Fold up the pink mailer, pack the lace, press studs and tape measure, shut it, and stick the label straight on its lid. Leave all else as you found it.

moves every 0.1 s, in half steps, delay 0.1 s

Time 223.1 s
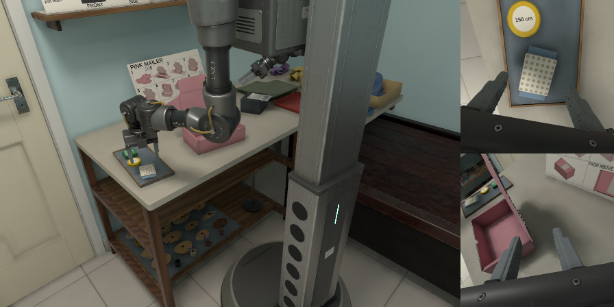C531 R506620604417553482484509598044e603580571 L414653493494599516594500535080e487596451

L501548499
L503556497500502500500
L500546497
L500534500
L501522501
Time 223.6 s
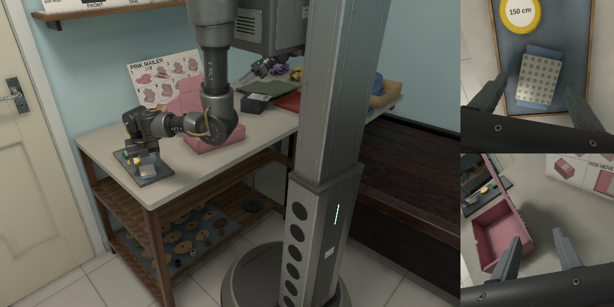C531 R506620604417553482484509598044e603580571 L414664493494599516594500534080e484597448

L500510500
hold
hold
L500500500500500500469
hold
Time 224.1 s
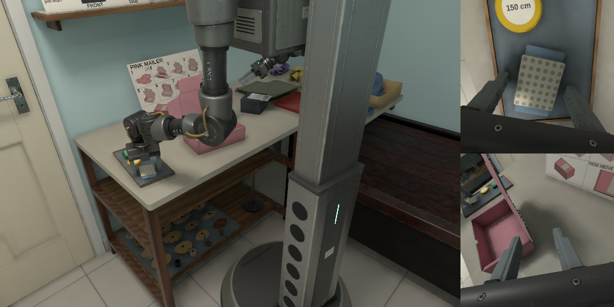C531 R506620604417553482484509598044e603580571 L414666493494599516594500534080e484597448

L500502500
hold
hold
hold
hold
L500500500500500500492
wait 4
L499468501
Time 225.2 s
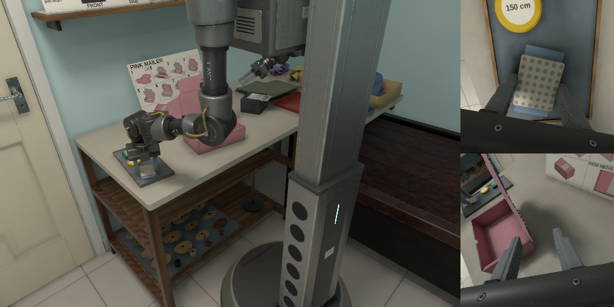C531 R506620604417553482484509598044e603580571 L414666493494599516594500534055e484597448

L500432503
L506400508
L518390522
L543412554499496499500
L568450586499492499500
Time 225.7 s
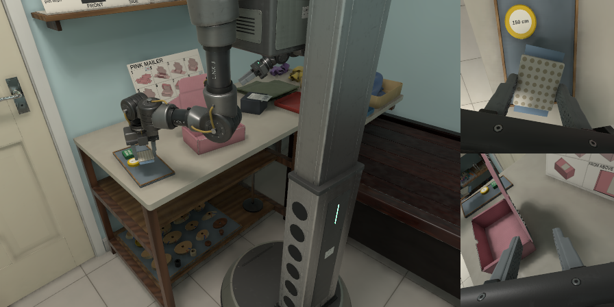C531 R506620604417553482484509598044e603580571 L416648495494598516594500534055e489596453

L582480605500490500500
L587494612501490499500
L590502612501490499500
L591502613501490499500
L588498611501490499500
